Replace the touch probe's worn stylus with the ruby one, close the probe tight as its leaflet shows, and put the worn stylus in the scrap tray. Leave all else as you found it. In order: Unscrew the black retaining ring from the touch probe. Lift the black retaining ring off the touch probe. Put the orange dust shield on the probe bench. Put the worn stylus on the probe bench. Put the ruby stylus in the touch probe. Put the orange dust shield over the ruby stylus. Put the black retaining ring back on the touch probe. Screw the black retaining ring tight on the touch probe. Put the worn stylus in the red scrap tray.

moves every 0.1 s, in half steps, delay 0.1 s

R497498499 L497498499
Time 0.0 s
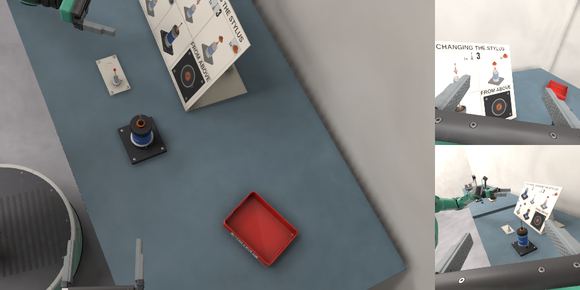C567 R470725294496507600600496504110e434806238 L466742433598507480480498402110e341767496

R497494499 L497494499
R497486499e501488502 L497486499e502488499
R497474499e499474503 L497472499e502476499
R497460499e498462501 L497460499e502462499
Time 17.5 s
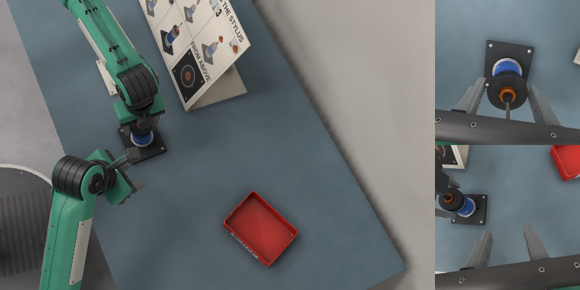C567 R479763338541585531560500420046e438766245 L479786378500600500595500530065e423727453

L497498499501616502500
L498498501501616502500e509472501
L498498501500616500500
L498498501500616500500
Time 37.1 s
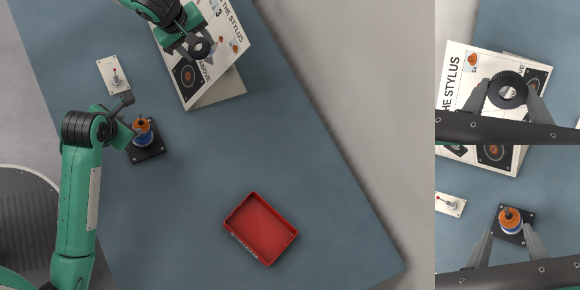C567 R474769373534583544579500439046e446767267 L513750415550587504423546456054e413733463

R527528528
R518536523
R510530513
R506518508
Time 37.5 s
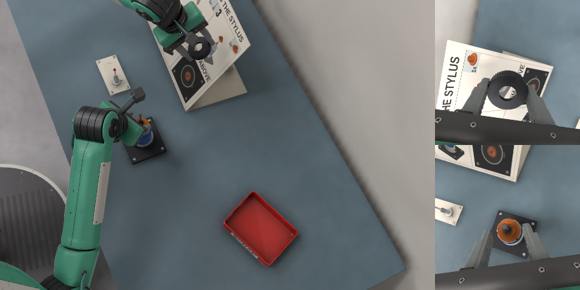C567 R480775378534583544579500439046e446767270 L514751415550587504423546456054e413733463

R502508506
R502504504501500497467
R500502500
R497502499500500500500
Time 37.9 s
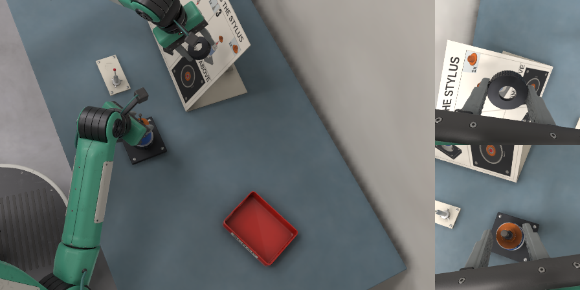C567 R481778379534583544579500438046e446768271 L513750415550587504423546456054e413733463

R497500499
hold
hold
R499500498500500500494
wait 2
R497482499
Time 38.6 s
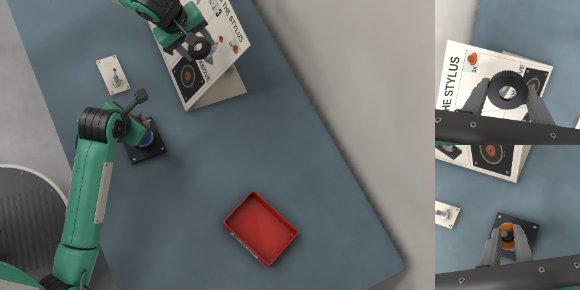C567 R481778379534583544579500439019e445768271 L513750415550587504423546456054e413733463

R497462499
R498442501
R499436498
R499432498
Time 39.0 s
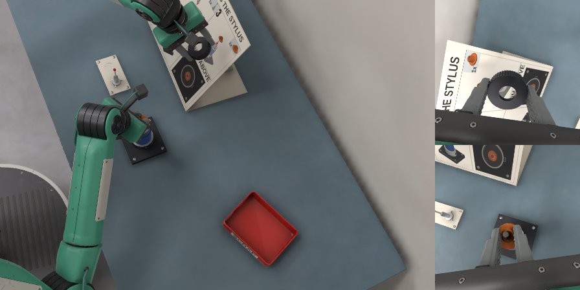C567 R481772379534583544579500438019e448766272 L514751415550587504423546456054e413733463

R501436497
R509448485500504500500
R520468470500506500500e506490489
R533508451500508500500e490504461
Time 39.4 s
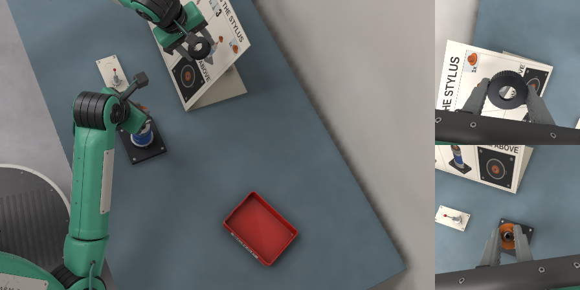C567 R482759378535583544578500438019e453761275 L513750415550587504423546456054e413733463

R543544438500510500500
R544568436500512500500
R540580440500512500500
R535588448501512497500
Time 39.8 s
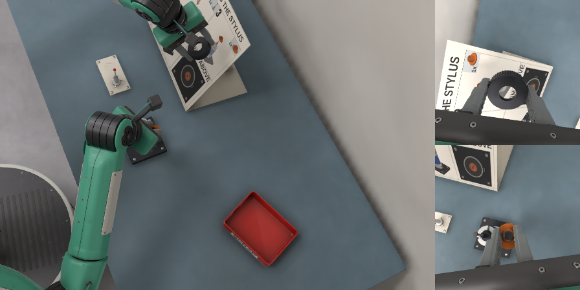C567 R490766367537583541574500433019e449763264 L513750415550587504423546456054e413733463

R529592455501512497500
R522596465500512500500
R517598473500512500500
R510586483499510498500
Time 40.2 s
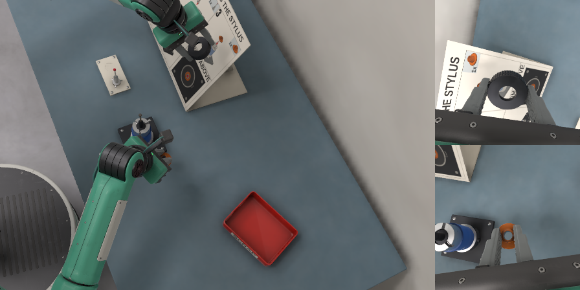C567 R497785357541583538568500426019e441767254 L513750415550587504423546456054e413732463

R503566492499506498500
R499542498
R497528499500502500500
R499516498
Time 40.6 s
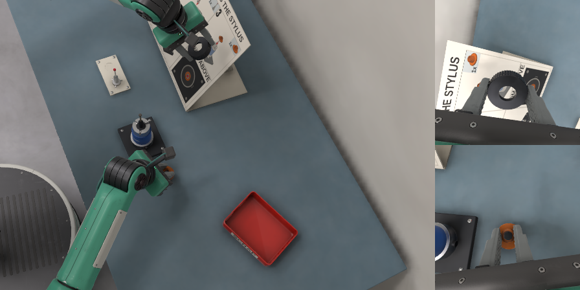C567 R499801355543583536564500423019e435771253 L513750415550587504423546456054e413732463

R497510499
R498504501
R498502501502500499521
hold
